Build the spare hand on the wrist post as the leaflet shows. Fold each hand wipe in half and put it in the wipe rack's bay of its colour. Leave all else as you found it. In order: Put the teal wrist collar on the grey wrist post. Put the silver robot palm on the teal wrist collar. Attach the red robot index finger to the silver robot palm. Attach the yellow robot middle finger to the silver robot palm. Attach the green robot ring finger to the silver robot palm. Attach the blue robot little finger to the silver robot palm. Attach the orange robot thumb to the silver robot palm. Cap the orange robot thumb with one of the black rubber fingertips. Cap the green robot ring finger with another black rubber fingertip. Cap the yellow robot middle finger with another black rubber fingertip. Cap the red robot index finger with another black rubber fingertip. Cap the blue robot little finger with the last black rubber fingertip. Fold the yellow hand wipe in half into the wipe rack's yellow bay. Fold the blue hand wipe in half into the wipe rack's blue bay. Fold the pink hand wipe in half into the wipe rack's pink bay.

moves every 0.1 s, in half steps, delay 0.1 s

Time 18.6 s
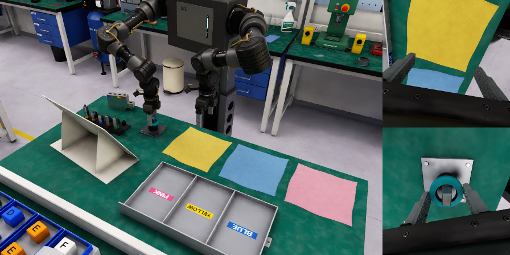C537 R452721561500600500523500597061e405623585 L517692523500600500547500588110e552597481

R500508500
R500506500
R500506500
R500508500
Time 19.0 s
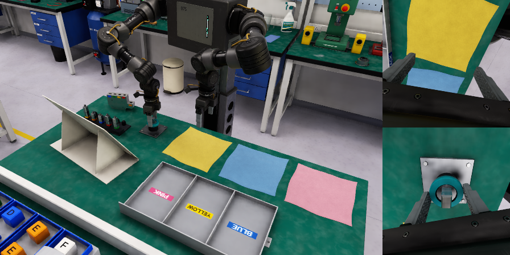C537 R452722561500600500523500597061e405624585 L517691524500600500547500588110e552597481

R500500500
hold
hold
hold
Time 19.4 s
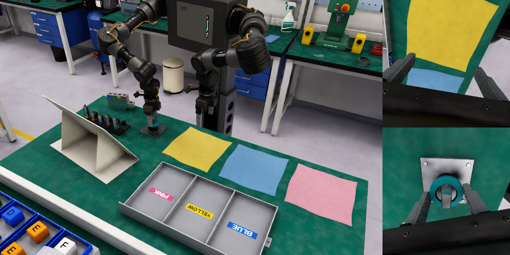C537 R452722561500600500523500597061e405624585 L517692523500600500547500588110e552597481

hold
hold
R500500500500500500514
hold
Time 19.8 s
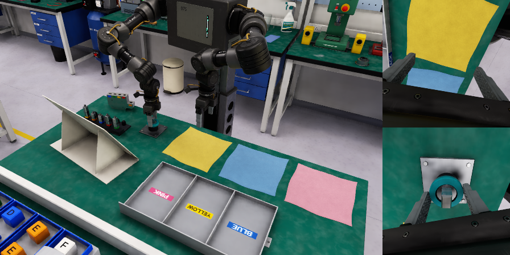C537 R452722561500600500523500597061e405624585 L517691524500600500547500588110e552597481

hold
R500500502
hold
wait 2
R500486500
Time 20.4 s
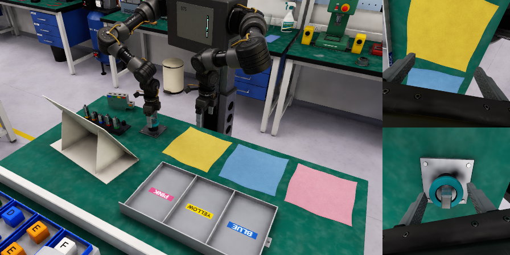C537 R452722561500600500523500597075e405624585 L517691524500600500547500588110e552597481

R500470500
R500450500
R497438506
R483430517500498500500
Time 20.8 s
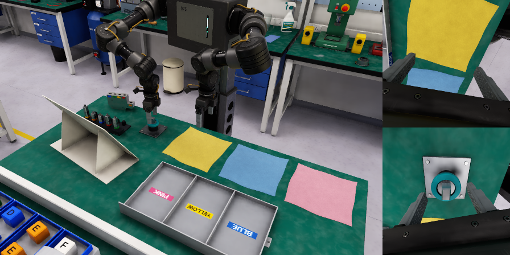C537 R452713561500600500523500597075e403617584 L517692523500600500547500588110e552597481

R465434534
R448454550
R438478562502498498497e443474559
R433494567502498498507
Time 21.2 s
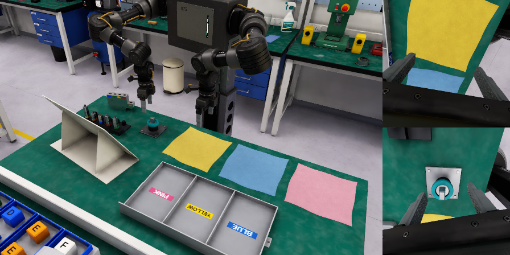C537 R442703570500600500522500598075e392609593 L517691524500600500547500588110e552597481

R432500569502498500505
R433502567500498500500
R433500565500498500506
R431500567500498500500
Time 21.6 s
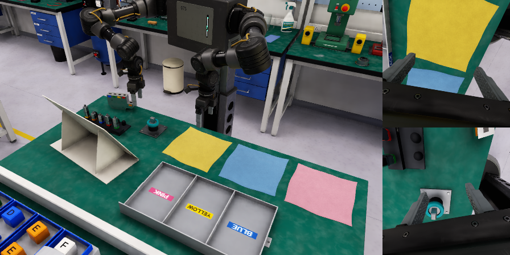C537 R428703584500600500520500598068e380608611 L517692523500600500547500588110e552597481

R431498567500498500500
R431500567500498500500e461486601
R433500565500498500496
R434500563
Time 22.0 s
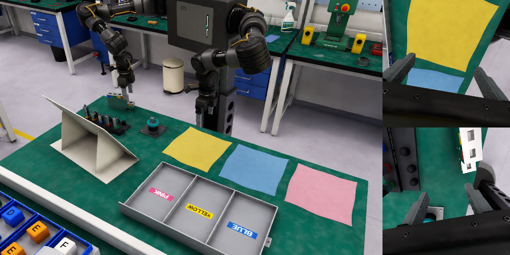C537 R413703598501600500518500598064e371606632 L517692524500600500547500588110e552597481

R436500563502498500500
R441502558
R450502552500498500500
R460500539
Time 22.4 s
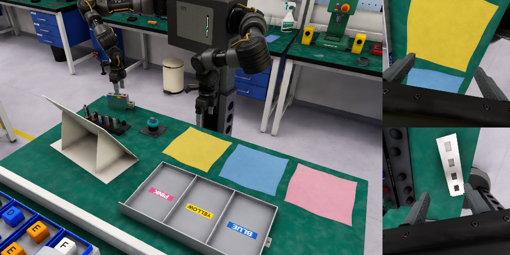C537 R401703610501600500517499599064e368605653 L517691524500600500547500588110e552597481

R473500528500500502503
R485500514
hold
R500500500500500500495
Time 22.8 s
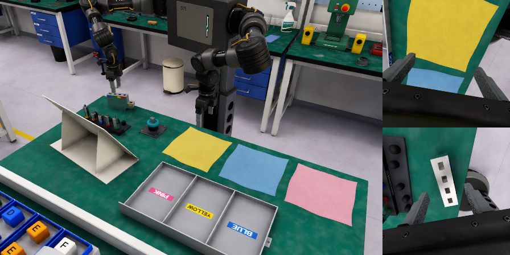C537 R397703614500600500517500599067e368605659 L517691524500600500547500588110e552597481

hold
R500498500
hold
hold
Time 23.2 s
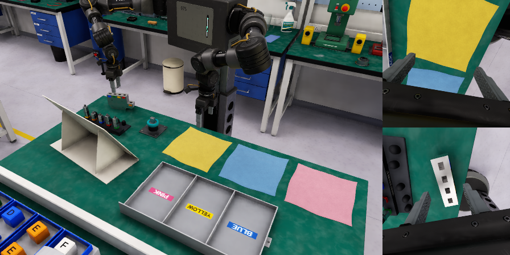C537 R397703614500600500517500599062e368604659 L517691524500600500547500588110e552597481

hold
R500512500
R500524500500500500493
R500538502e502518488
R500546500500500500491
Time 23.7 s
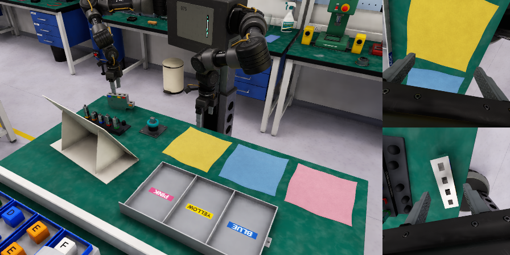C537 R397706614500600500517500599055e368607658 L517691524500600500547500588110e552597481

R498550500
R500548500
R502542502
R502530500
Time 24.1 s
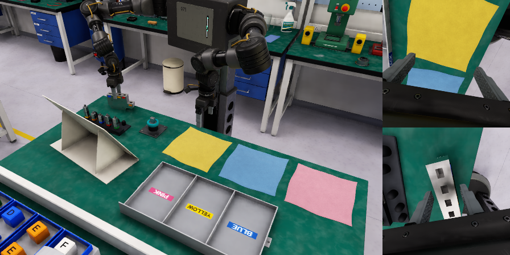C537 R397717614500600500517499599050e369613656 L517691523500600500547500588110e552597481

R500516500
R500506500500500500503
hold
R500498500500500500460
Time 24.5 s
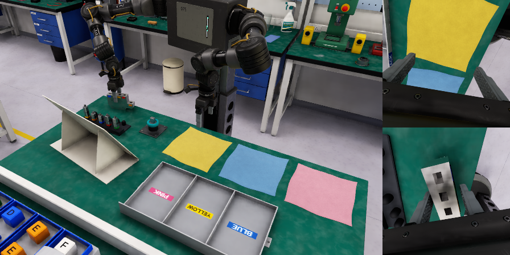C537 R397720614500600500517499599053e369614656 L517691524500600500547500588110e552597481

R500498500500500500460
R500500500500500500460
R500500500500500500460
R500500502500500500490
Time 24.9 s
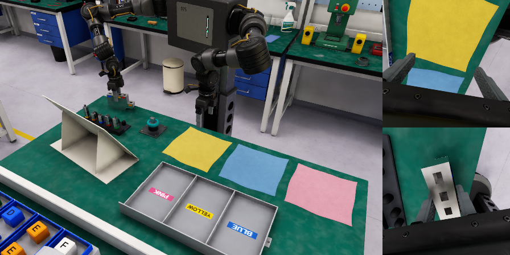C537 R397720614500600500517500599034e369614656 L517691524500600500547500588110e552597481

R500500502500500500490
R500500502500500500490
hold
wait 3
R500490500
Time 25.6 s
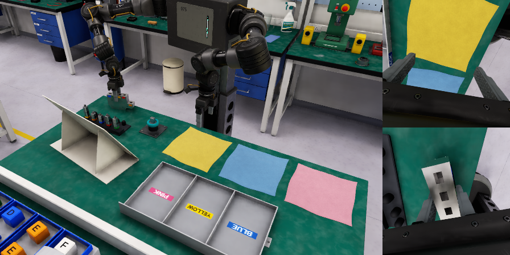C537 R397720614500600500517500599034e369614656 L517692523500600500547500588110e552597481

R500476500
R500458498
R502444498
R502432498
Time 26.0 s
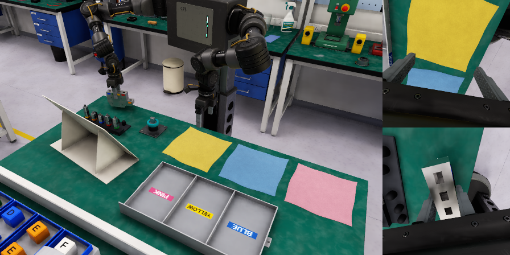C537 R397712614500600500517500599034e369610658 L517691524500600500547500588110e552597481

R502426498e497452506
R507426493500504500500e499452496
R515430484500508500500e499456484
R529444473502510500500
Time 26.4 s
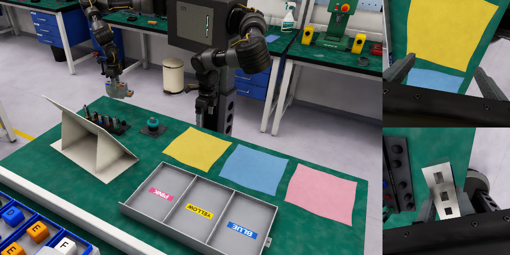C537 R398697613500600500520500598034e368600657 L517691524500600500547500588110e552597481

R542460461502510498500
R549476452500508498500
R552488447500508500500
R554496449500510500500
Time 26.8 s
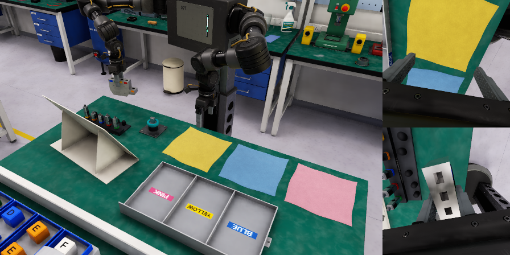C537 R408692603500600501527499596034e369598642 L517692524500600500547500588110e552597481

R554498449500510500500e519498410 Le500502500
R554498447498508500500e522496411
R555498445498508500500e526498411
R555498445500510498500e530502416
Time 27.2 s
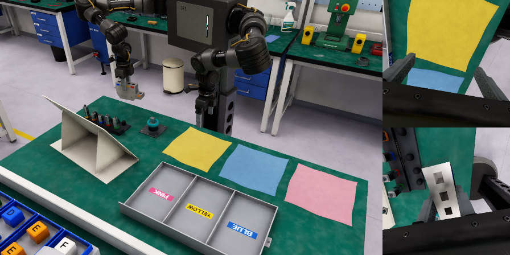C537 R419692592500600500533500594034e374598623 L517691524500600500547500588110e552597481

R556500447500510498500e535504419
R556500449500510500500e537502421
R554498449500508500500e543488422
R554496449498508500500e549478423
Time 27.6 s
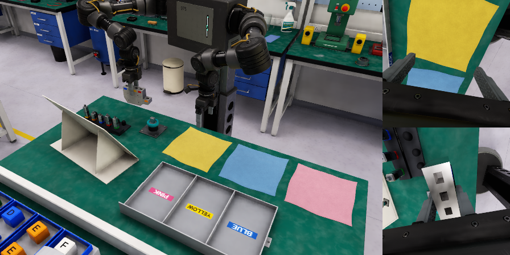C537 R431692581500600501540499592034e382597606 L517691523500600500547500588110e552597481

R554496449498510500500e549484430
R554496449500510500500e548494436
R554498449500508498500e549500442
R554500449500506500500
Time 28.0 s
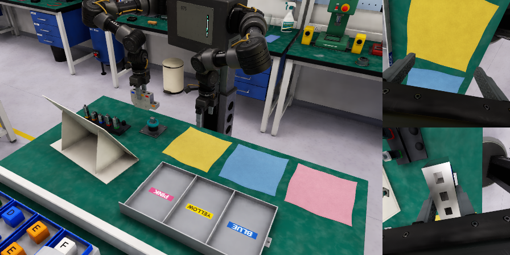C537 R442692570500600501546499589034e392596592 L517692523500600500547500588110e552597481

R551502452
R544512459
R532524471
R517528485
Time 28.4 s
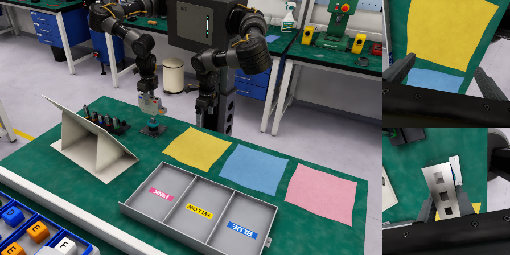C537 R451695562500600501547499588034e402599583 L517692523500600500547500588110e552597481

R505526495
R500514500
hold
hold
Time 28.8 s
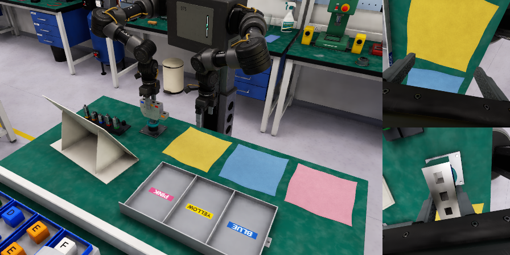C537 R452699561500600500547500588034e403602582 L517691524500600500547500588110e552597481

hold
hold
hold
hold
R498502500
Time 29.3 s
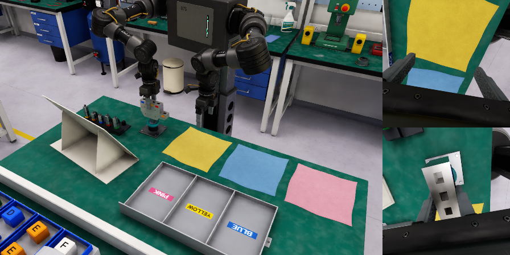C537 R452699561500600501547499588034e403602582 L517692523500600500547500588110e552597481

R500504498
R500506498
R500506498
R500508500
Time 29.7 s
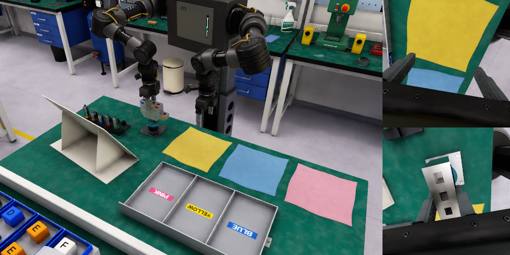C537 R452700561500600501547499588034e403603582 L517692523500600500547500588110e552597481

R500508502
R500508502498502500500
R500506500
R500506500500500500500
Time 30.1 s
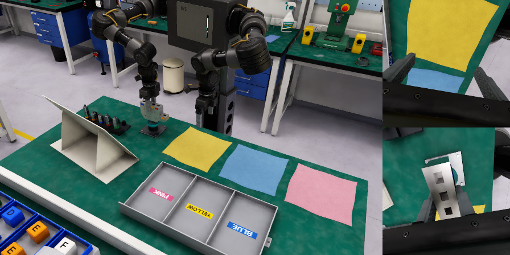C537 R452702561500600500548500588034e403605583 L517692523500600500547500588110e552597481

R500506500
R500508500
R500508500
R500508500
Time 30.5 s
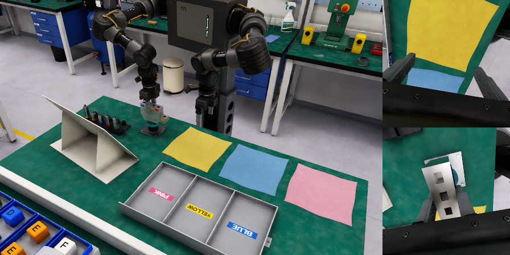C537 R452704561500600500547500588034e403607582 L517692523500600500547500588110e552597481

R500508500
R500508500
R500508500
R500508500
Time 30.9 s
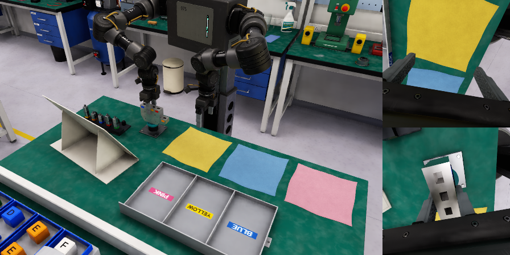C537 R452706561500600500547499588034e403608583 L517692524500600500547500588110e552597481

R500508500
R500512500
R500498500
hold
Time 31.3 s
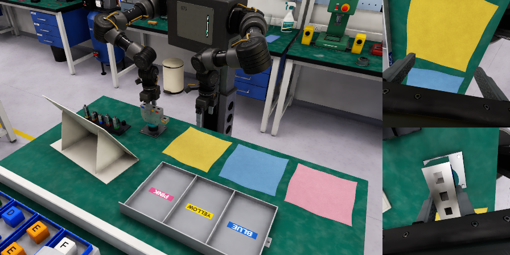C537 R452706561500600500547500588034e403608583 L517691524500600500547500588110e552597481

hold
hold
hold
hold
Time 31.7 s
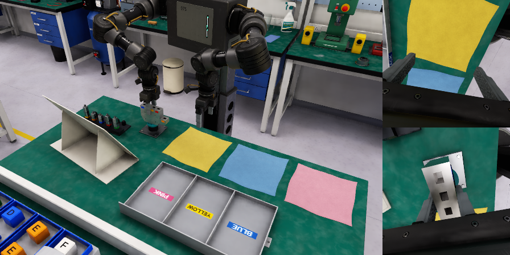C537 R452706561500600500547500588034e403608583 L517692524500600500547500588110e552597481

R500502500
R500508500
R500512500
R500514500
hold
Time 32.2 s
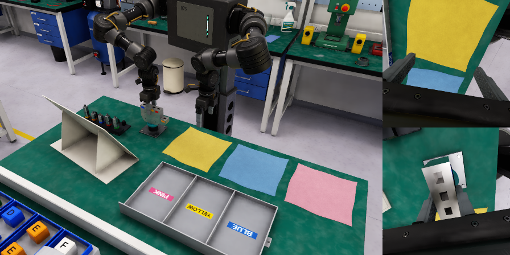C537 R452706561500600500547500588034e403609583 L517691524500600500547500588110e552597481

R500516500
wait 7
R500514500
hold
R500512500
hold
R500510498
hold
R500508498
hold
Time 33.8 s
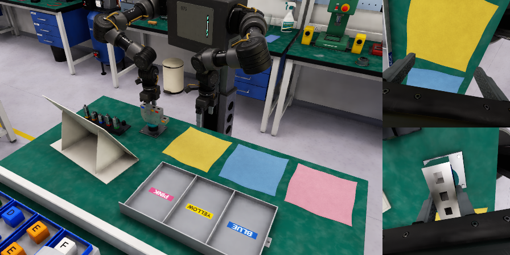C537 R452706561500600500547500588034e403609583 L517691524500600500547500588110e552597481

R500506498
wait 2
R500504500
R500502500
R500500498
R500498498
R500496500
hold
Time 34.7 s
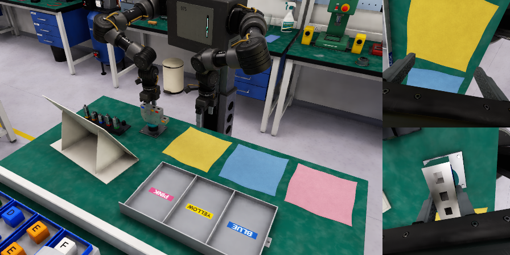C537 R452706561500600501547499588034e403608582 L517691524500600500547500588110e552597481

R500496500
hold
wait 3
R500502500
R500510500
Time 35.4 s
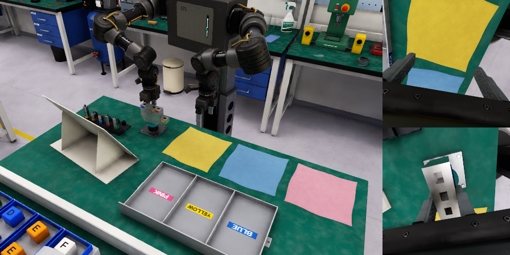C537 R452706561500600500547499588034e403608583 L517691524500600500547500588110e552597481

R500514500
R500518500
R500522500
R500526500
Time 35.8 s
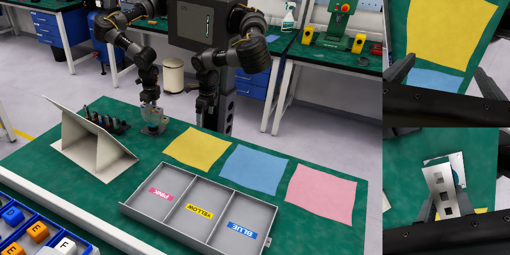C537 R452706561500600500547500588034e403609583 L517691524500600500547500588110e552597481

hold
R500526500
hold
R498524500
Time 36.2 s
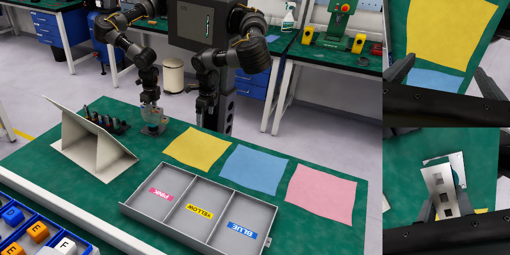C537 R452707561500600500547500588034e403610583 L517691524500600500547500588110e552597481

R500524500
R498526500
R498526500
R498524500
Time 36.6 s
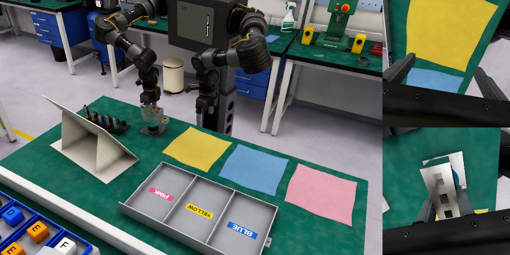C537 R452708561500600500547500588034e403611583 L517691524500600500547500588110e552597481

R498524500
R498526500
hold
hold
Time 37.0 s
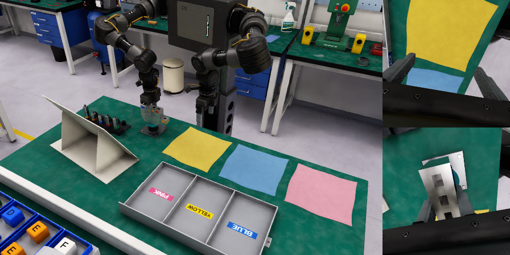C537 R452709561500600500547500588034e403611583 L517691524500600500547500588110e552597481

hold
R498518502
R498514502
R498512502
R498510502
R498506502
